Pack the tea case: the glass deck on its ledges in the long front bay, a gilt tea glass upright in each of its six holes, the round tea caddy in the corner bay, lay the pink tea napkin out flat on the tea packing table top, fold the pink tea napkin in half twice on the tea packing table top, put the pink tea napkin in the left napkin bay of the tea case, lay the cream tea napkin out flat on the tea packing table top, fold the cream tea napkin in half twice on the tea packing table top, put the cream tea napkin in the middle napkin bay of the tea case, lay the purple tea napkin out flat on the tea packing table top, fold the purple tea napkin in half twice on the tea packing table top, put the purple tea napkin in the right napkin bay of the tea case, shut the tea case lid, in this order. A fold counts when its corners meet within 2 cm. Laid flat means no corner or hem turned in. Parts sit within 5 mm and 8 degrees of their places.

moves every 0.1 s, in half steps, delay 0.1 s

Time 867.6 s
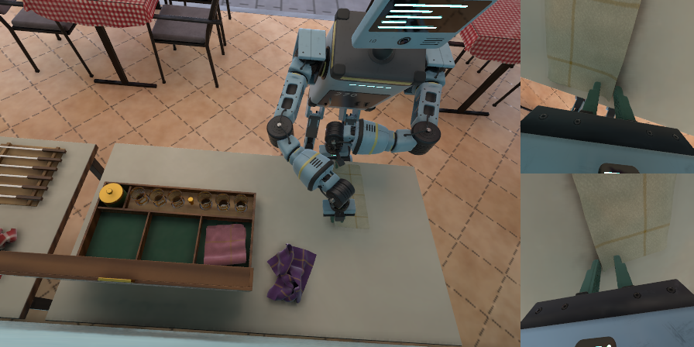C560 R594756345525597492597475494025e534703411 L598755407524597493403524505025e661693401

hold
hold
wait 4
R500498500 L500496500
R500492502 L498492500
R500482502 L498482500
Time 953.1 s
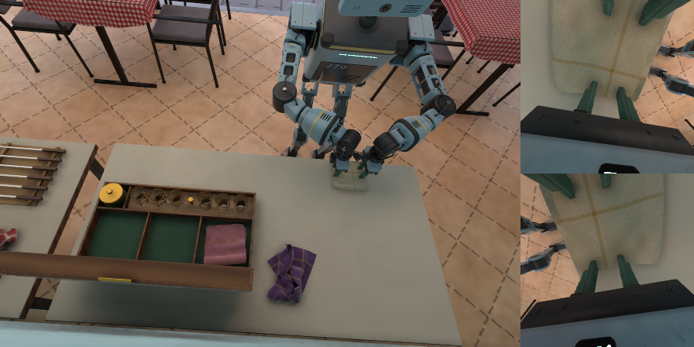C560 R601758405506600499494499400036e539701453 L629758403493600500505500600036e697701445

R500506520 L502506522
R500506520 L502508520
R502506520 L502508520
R502506518 L502506520
R499506516 L502506518
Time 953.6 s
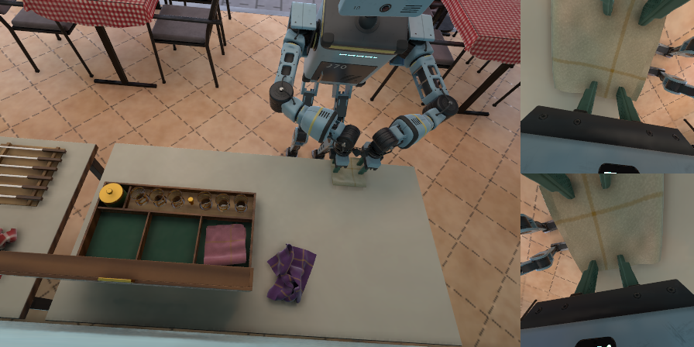C560 R601758409506600499494499400036e536702454 L629758408493600500505500600036e700702446

R499506514 L501508514
R501506510 L503506510
R501506506
L500508504
hold
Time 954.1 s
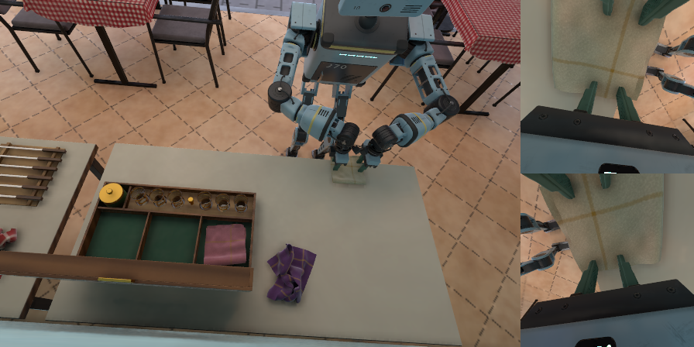C560 R601758412506600499494499400036e535702455 L629758410493600500505500600036e701702446

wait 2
R498502500 L500502502
R498496500500500500500 L500496502500500500500
R498484500498500500500 L500484500498500500500
R498472500496500498500 L500472500496500500500
R498468502492500499500 L498468504494500501500
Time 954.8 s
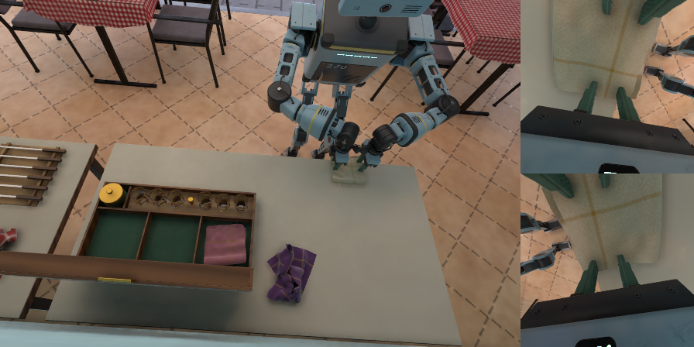C560 R601757412506600498494499400036e534701455 L629756410493600500505500600036e702701446

R499470506488500501505 L501472506490500499505
R501478510482500502500 L501480508480500500500
R501488514474500502500 L501490514472500502500
R502496518470500503500 L502498518470500503500
R502498518470500503500 L502500518470500503500
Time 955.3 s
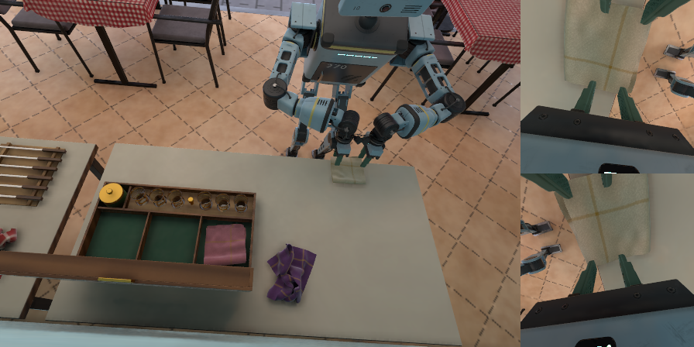C560 R601750414506598483494484402041e529699456 L629750412492599485505516599041e706699447

R502500520470500501500 L502498518470500503500
R502500520470500501504 L502498518470500501500
R504498518470500503500e488498505 L502498518470500501505e514500505
R502498518470500503500 L504498518470500503503
R502498518470500503500 L504498518470500503500
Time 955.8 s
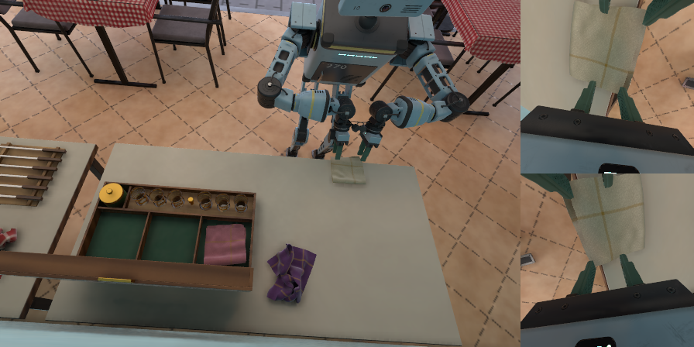C560 R601750419504588453495453412045e523699458 L630749417491588454504546588046e712700449

R502500520470500503500 L502500518470500501500
R502500518470500503500 L502500518470500501500
R501502516470500503500 L502500518470500503503
R501506514468500503505 L501504516470500503500
R503510514468500503503 L501508512470500503505
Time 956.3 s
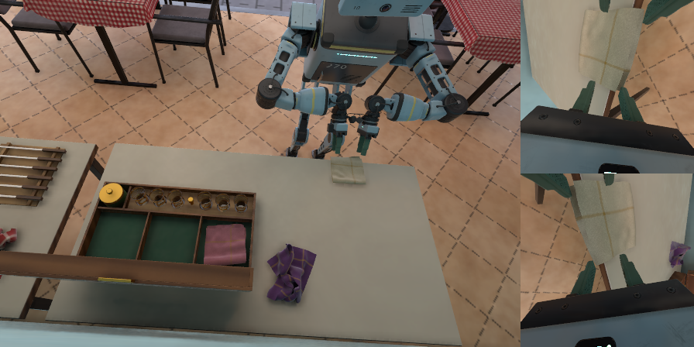C560 R602750424503571429496430429045e524704459 L630749422489571431503570572047e712705451

R501512512470500503500 L501512510470500503500
R501512512470500501500e516520499 L501514510470500501500e488524503
R501512512468500501500 L499514512468500501500e484524501
R503512512470500503504 L499514512468500503503
R501514510470500503500 L501516510470500503500
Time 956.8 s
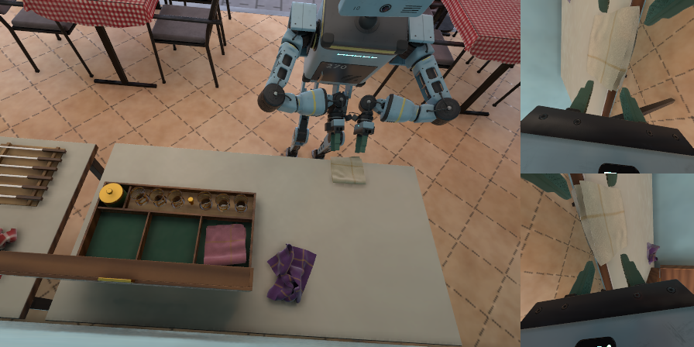C560 R602752427502549413496413450048e527709459 L630752425488551415503586551049e710711452

R501514510468500503500 L501516510470500503500
R501516508468500503500 L501514508468500501500
R500514504470500503500e517536511 L500514504468500501500
R500514504470500503500e510546519 L500514502470500503500e494544521
R500516504470500501503e508550523 L498514502470500503504e501552530
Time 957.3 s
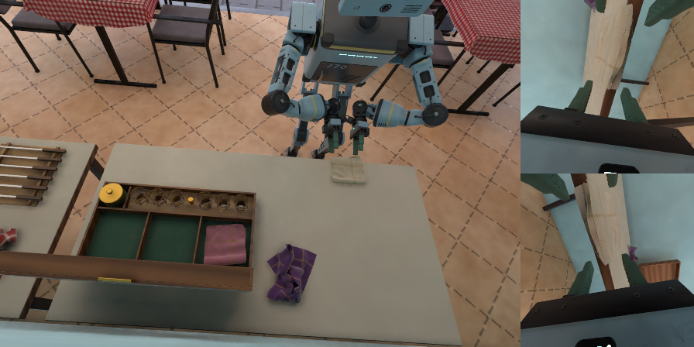C560 R602756429502522403498403478052e532717461 L630756428488524404501597524052e706719454

R500516502470500501500e506548526 L498516502470500503500e499550530
R500514500470500503500e506546528 L498516502470500503500e497546530
R498514502472500502500e504542528 L500512504472500500500e498542528
R498512502476500502500e502538526 L500510504476502500500e502534526
R500508502484500501500e500528522 L500508502484502501500e504526522
